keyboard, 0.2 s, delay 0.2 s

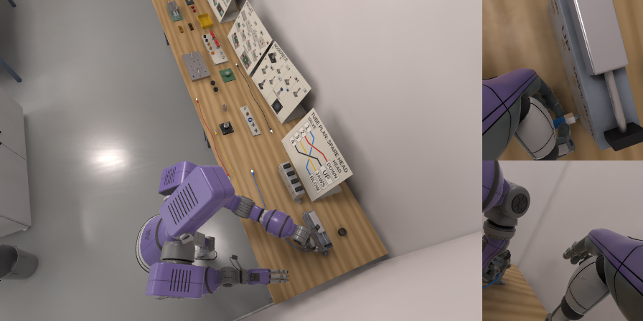R 184 1383 136, 75 66 11, 67 -74 -13, 96, tips 15 -12 123, 21 106 124, 4 106 125, -13 107 122. L 398 1473 249, 63 57 -53, 25 -79 -55, 2, tips 19 -34 107, 19 -56 109, 6 -46 62, -10 -43 56. Base. Camera 1514, 2 89 45, 100 -2 0

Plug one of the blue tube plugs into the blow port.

L> d6 r1 w1 x2
